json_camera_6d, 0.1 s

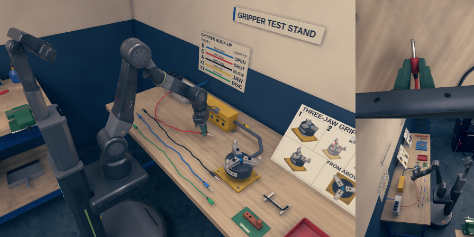R 143 76 1337, 22 83 51, -35 55 -76, 13. Base. Camera 1764, -2 -81 -59
{"arm": {"position": [0.143, 0.076, 1.337], "rotation": [0.912, 0.016, -0.411, -0.351, 0.552, -0.757], "gripper": 0.013}, "base": [0.000, 0.000, 0.000]}

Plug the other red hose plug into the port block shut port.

{"arm": {"position": [0.137, 0.062, 1.353], "rotation": [0.951, -0.047, -0.307, -0.225, 0.576, -0.785], "gripper": 0.000}, "base": [0.000, 0.000, 0.000]}
